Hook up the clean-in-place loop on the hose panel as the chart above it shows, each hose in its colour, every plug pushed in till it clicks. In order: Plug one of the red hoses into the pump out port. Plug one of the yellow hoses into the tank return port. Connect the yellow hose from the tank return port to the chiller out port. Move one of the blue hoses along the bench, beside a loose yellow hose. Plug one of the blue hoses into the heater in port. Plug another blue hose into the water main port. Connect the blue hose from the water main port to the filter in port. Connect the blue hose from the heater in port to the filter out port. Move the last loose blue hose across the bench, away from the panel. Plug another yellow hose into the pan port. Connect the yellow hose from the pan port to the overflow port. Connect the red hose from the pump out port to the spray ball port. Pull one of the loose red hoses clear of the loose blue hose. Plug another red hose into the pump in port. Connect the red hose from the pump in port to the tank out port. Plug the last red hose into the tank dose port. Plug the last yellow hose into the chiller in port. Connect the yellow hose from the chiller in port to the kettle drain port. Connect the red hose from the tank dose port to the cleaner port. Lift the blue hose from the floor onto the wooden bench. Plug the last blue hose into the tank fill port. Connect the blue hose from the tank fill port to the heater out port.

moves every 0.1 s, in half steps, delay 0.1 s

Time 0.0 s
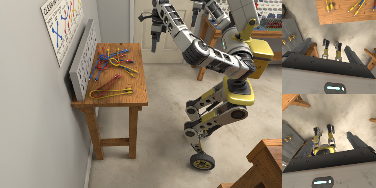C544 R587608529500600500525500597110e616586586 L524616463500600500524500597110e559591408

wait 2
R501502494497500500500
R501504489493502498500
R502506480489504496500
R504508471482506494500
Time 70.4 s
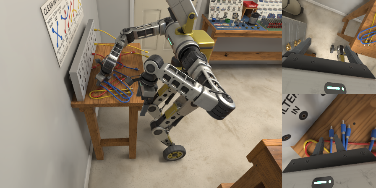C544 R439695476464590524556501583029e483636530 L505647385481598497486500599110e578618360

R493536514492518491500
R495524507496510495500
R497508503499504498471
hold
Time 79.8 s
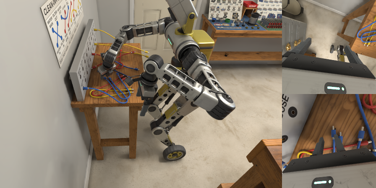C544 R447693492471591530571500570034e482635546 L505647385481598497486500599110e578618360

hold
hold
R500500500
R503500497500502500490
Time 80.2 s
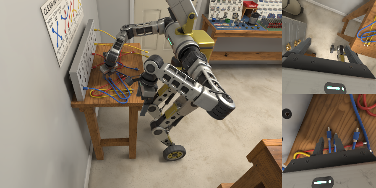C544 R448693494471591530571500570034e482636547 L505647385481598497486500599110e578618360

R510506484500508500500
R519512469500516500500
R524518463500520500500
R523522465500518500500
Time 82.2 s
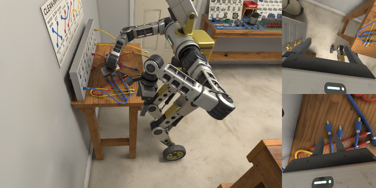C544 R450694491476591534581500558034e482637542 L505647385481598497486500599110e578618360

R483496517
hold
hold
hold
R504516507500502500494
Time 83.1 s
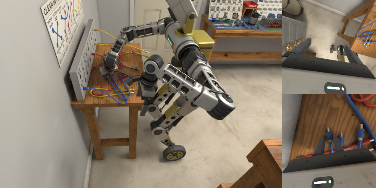C544 R449699496477591534582500557028e483640546 L505647385481598497486500599110e578618360

hold
hold
R500500500498500501472
hold
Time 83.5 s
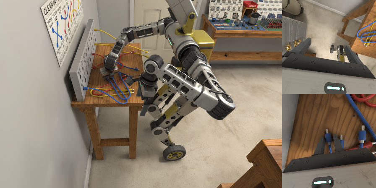C544 R449701497477591534582500557027e483640546 L505647385481598497486500599110e578618360

hold
hold
hold
hold
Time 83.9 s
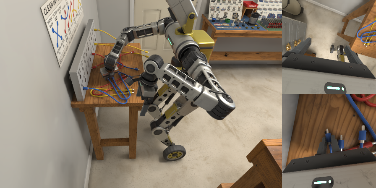C544 R449701497476591533582501557016e483640546 L505647385481598497486500599110e578618360

R501470494
R500440482503494500500
R493426459504478502500e491456476
R485428440503460503500e491452464
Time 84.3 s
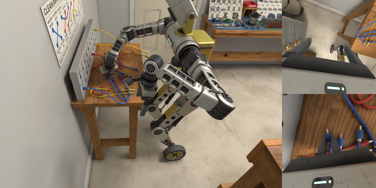C544 R449693494475591533580500560016e482635544 L505647385481598497486500599110e578618360

R473434423504446505500e494454455
R467440416505438506500e498456450
R465444413505436509500
R465444413502436509500
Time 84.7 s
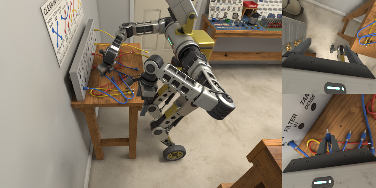C544 R443679477460589523550500587016e481626534 L505647385481598497486500599110e578618360

R466442411502436509500
R466444411501438507500
R469460427501448507500
R472476448499464506500
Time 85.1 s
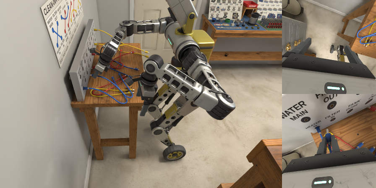C544 R435667459449586503506500600016e483620526 L505647385481598497486500599110e578618360

R477488472500482503500
R485496491498494501500
R492500499
R493500501
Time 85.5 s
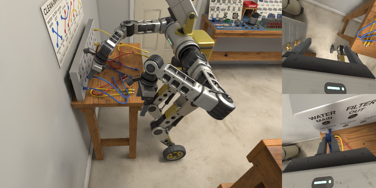C544 R431665454447585496493500600016e483620524 L505647385481598497486500599110e578618360

R493500498
R494500499
R497500500
hold
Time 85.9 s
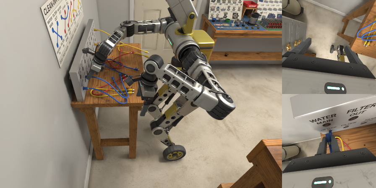C544 R430665453447585496493500600016e483620523 L505647385481598497486500599110e578618360

R500500500
hold
hold
R496500501502500499500
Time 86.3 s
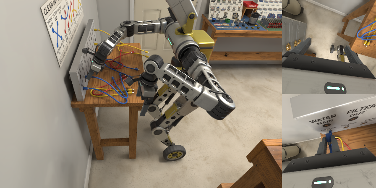C544 R429665453447585496494500600016e483620523 L505647385481598497486500599110e578618360

R491500502
R490500500
R490500500
R492498499500498500500
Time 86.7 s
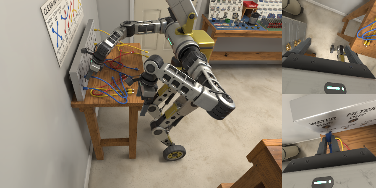C544 R428665454447585497494500600016e484620522 L505647385481598497486500599110e578618360

R492498499
R489498499
R486500499
R483500498
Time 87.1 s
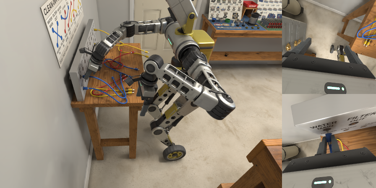C544 R426664454447585496493500600016e484620521 L505647385481598497486500599110e578618360

R482500500
R482500500
R479502499
hold
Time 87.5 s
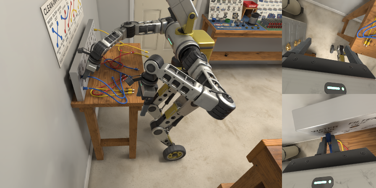C544 R424664453448585497493500600016e485620519 L505647385481598497486500599110e578618360

hold
hold
R494500499
R500500500
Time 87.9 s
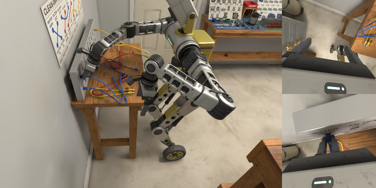C544 R423664453448585497493500600016e485620519 L505647385481598497486500599110e578618360

hold
hold
R500498500
Re498492501
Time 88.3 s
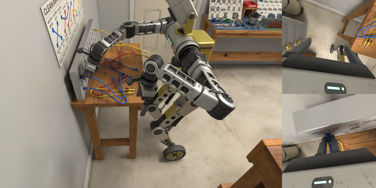C544 R423665453447585496493500600016e484620520 L505647385481598497486500599110e578618360

hold
hold
R502498499500500500514
hold
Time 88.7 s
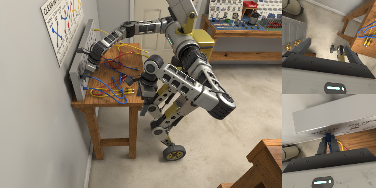C544 R423664453447585496493500600029e485619520 L505647385481598497486500599110e578618360

hold
hold
R504498502500502500500
R521476506500504500500
R538458515500510500500
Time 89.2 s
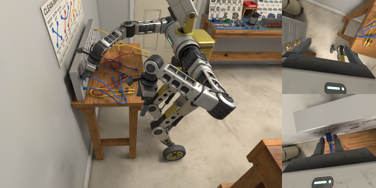C544 R424664453447585497494500600030e484618521 L505647385481598497486500599110e578618360

R553472536499532496500
R561498559501552492504
R564518574500562490500e492500528
R562528579498566488497
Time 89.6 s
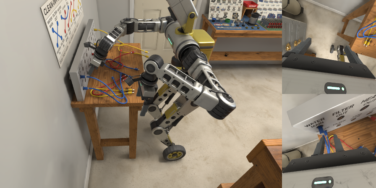C544 R436659462451587510520500598034e482616527 L505647385481598497486500599110e578618360

R562534579497566490500
R565538573497564490500e493508539 Le500498500
R563538567495562491500e495482538
R564536562495562491500e496474537
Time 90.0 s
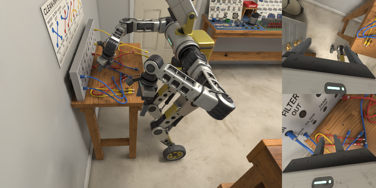C544 R449666478466590527562500578030e481617535 L505647385481598497486500599110e578618360

R564536562494560492500e497476541
R560534564493560495504e498486548
R560534564493560495500e500492557
R558532561492560494500e501500558
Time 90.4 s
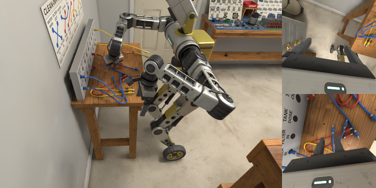C544 R462674491483593533590501544034e481614546 L505647385481598497486500599110e578618360

R551530549493552495497e502510553
R539526535495540497500e502504534
R522514518496524498500e502494519
Re501496504
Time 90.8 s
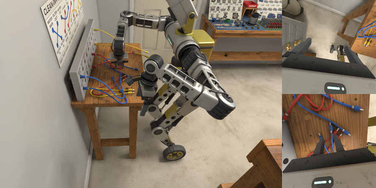C544 R472679501497595532599500511031e481614554 L505647385481598497486500599110e578618360

R500500500
hold
hold
hold
R500524513508500501492e504452476
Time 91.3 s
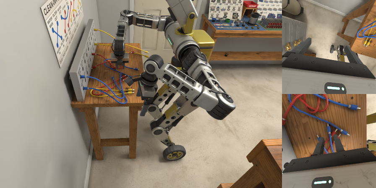C544 R472680501497595532600500509031e481614554 L505647385481598497486500599110e578618360

R499548527514500501500e507424455
R495562538518502503500e510432443
R496568542520502502500e510456430
R497560534515502503500e508480434
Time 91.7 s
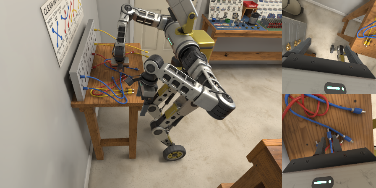C544 R472692508497590544600500509023e483601542 L505647385481598497486500599110e578618360

R497546518507502502500e506492454
R498534507503500500500e503502472
R498526501e500508482
R502518499
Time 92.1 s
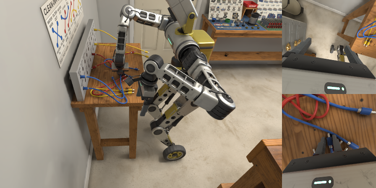C544 R471700511496588547600500508023e484601534 L505647385481598497486500599110e578618360

hold
hold
R503504500500500500485
R504506502498500501477e502496493
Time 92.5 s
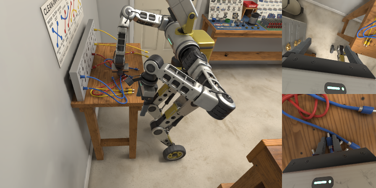C544 R472701510496588548600500508019e484601534 L505647385481598497486500599110e578618360

Re502496493
R501506502499500498500
hold
hold
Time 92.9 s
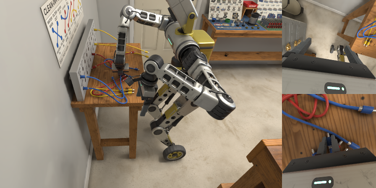C544 R472701510496588547600500508016e484600533 L505647385481598497486500599110e578618360

R506480501
R514458501e513460503
R535460502e533428465
R555480507e549422434
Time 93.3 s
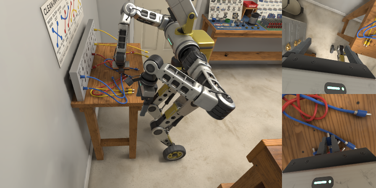C544 R476695511496588547600500508016e487592531 L505647385481598497486500599110e578618360

R543490506502500499500e538450448
R518496503e514482483
hold
hold
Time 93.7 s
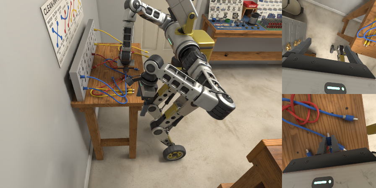C544 R481694512496588547600499508016e492585524 L505647385481598497486500599110e578618360

hold
R504502499499500498500
hold
R503502500
hold
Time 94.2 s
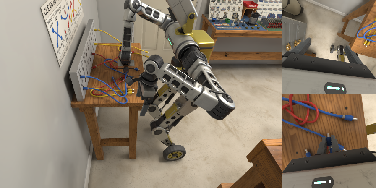C544 R482694511497588547600499508016e492585524 L505647385481598497486500599110e578618360

hold
R500498497502506499514
R500498497502506499511
R500500500500504500500
hold
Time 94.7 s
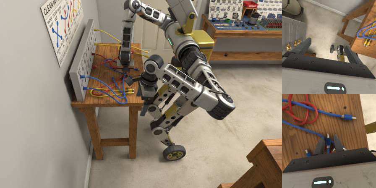C544 R482694511499588548600498505027e492586525 L505647385481598497486500599110e578618360

hold
hold
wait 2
R493506488493488501500
R488512479486478501500
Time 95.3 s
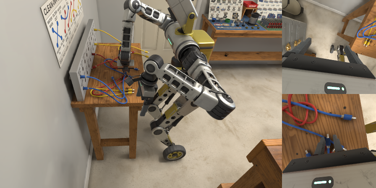C544 R482694511499588547600499506027e492586525 L505647385481598497486500599110e578618360

R493518485490482500500
R499520496
R500514500
hold
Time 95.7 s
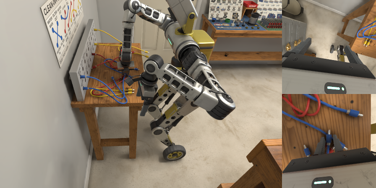C544 R480698509494591541599499516027e491587524 L505647385481598497486500599110e578618360

hold
R500500500498500501473
hold
hold
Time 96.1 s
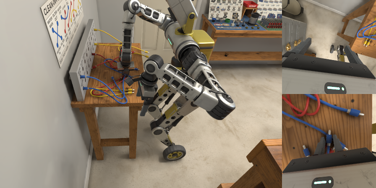C544 R480698509493591541599500516016e491587525 L505647385481598497486500599110e578618360

hold
hold
hold
hold
